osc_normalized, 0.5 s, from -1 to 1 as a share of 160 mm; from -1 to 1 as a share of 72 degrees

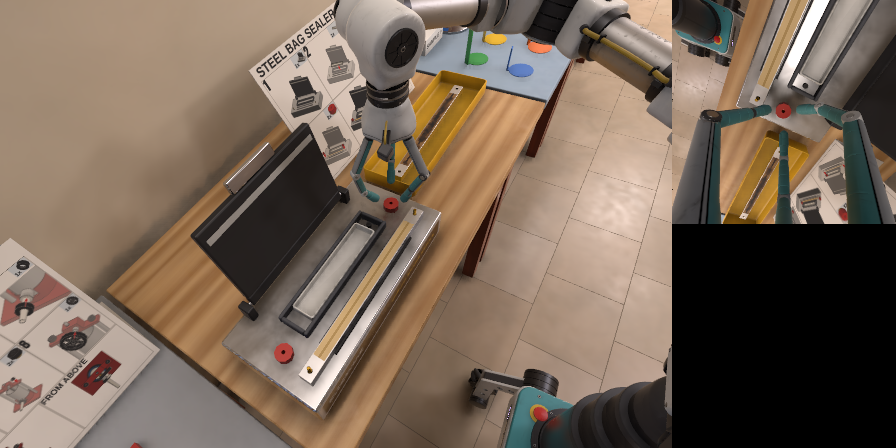R 524 -134 985, 0 1 -100, 99 -16 0, 44, tips 0 -29 199, 24 14 200, -25 14 199. Base. Camera 322 304 1532, 38 -48 -79, -87 -47 -13

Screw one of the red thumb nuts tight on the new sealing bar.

[0.001, 0.002, -0.010, 0.003, 0.002, 0.015, 0.50, 0.000, 0.000, 0.000, 0.000, 0.000, 0.000, 0.000, 0.000, 0.000, 0.000, 0.000, 0.000]
